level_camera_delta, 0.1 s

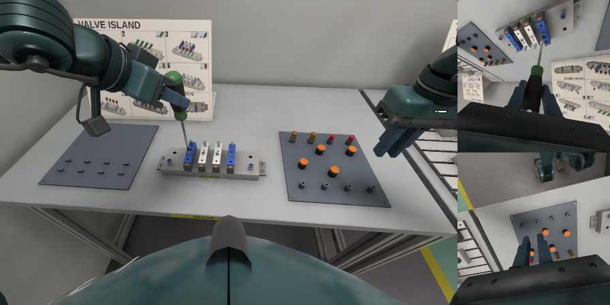R 305 276 255, 0 100 0, -100 0 6, 15. L -104 216 337, 45 72 54, -78 2 62, 33. Base. Head 0 48. Camera 427, 0 74 67, 100 0 0

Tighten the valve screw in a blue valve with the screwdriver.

R500500500 L501500500500473500486 B500500500
